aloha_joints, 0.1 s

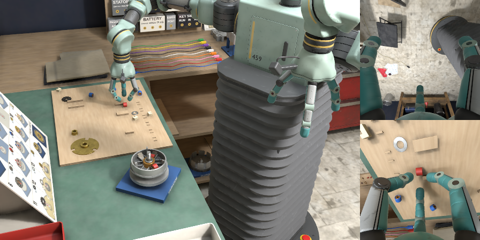R joints 88 92 -105 120 -125 89 -108, 306 -481 831, 0 0 -100, 36 -93 0, 29, tips 0 -22 147, 19 11 147, -20 11 147. L joints 127 53 -99 111 -107 128 -76, 401 271 1133, 0 0 -100, 0 -100 0, 142, tips 0 82 147, 71 -41 147, -71 -41 147. Torso joints 329. Base. Camera 1159 589 1601, -62 -57 -54, -68 73 2
[2.224, 0.921, -1.719, 1.929, -1.864, 2.228, -1.332, 1.00, 0.000, 0.082, 0.147, 0.071, -0.041, 0.147, -0.071, -0.041, 0.147, 1.529, 1.613, -1.832, 2.094, -2.183, 1.551, -1.890, 0.20, 0.000, -0.022, 0.147, 0.019, 0.011, 0.147, -0.020, 0.011, 0.147, 0.329, 0.000, 0.000, 0.000]

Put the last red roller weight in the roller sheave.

[2.224, 0.921, -1.719, 1.930, -1.864, 2.228, -1.332, 1.00, 0.000, 0.082, 0.147, 0.071, -0.041, 0.147, -0.071, -0.041, 0.147, 1.527, 1.611, -1.834, 2.094, -2.183, 1.546, -1.898, 0.20, 0.000, -0.023, 0.147, 0.020, 0.011, 0.147, -0.019, 0.012, 0.147, 0.329, 0.000, 0.000, 0.000]
